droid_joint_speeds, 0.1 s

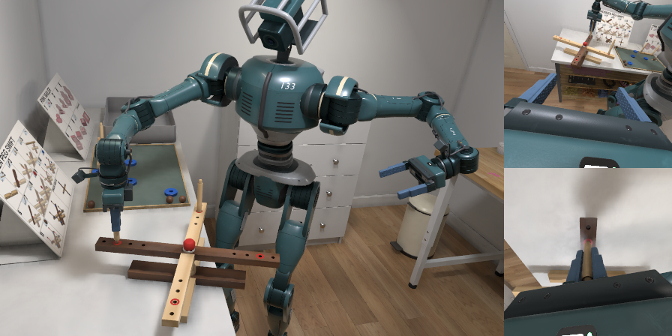R joints 73 23 -68 57 -111 94 83, 599 -197 162, -1 0 -100, -79 -61 1, 14. L joints 89 136 -100 113 -24 77 -96, 209 426 302, 49 -79 -37, -85 -53 0, 110. Torso joints 460. Base. Camera 1284 442 796, -83 -34 -44, -42 90 10

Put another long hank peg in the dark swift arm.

[-0.07, 0.00, -0.02, -0.02, -0.02, -0.09, -0.01, 1.00, 0.00, 0.00, 0.00, 0.00, 0.00, 0.00, 0.00, 0.00, 0.000, 0.000, 0.000, 0.00]
